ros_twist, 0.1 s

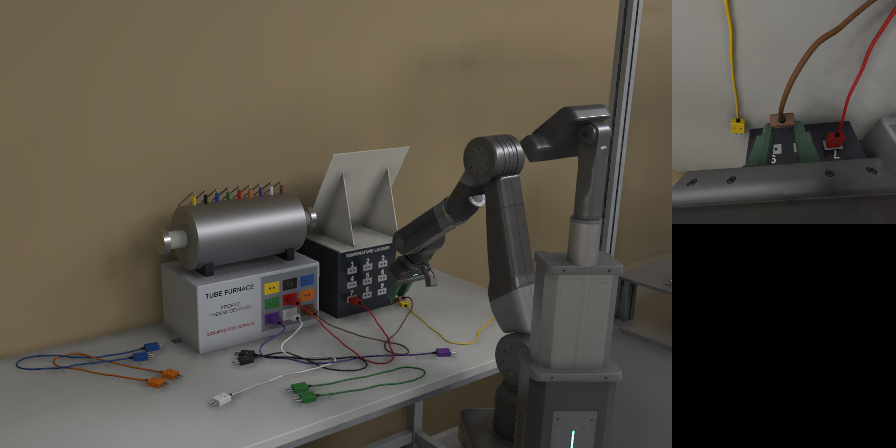R 524 246 75, 41 28 -87, -56 83 0, 24. Base. Camera -1393 466 781, 97 -3 -25, -2 -100 1

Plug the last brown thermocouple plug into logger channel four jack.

twist: {linear: {x: 0.009, y: 0.003, z: -0.111}, angular: {x: 0.00, y: 0.00, z: 0.00}}
gripper: {position: 0.000}
cmd_vel: {linear: {x: 0.000, y: 0.000}, angular: {z: 0.00}}
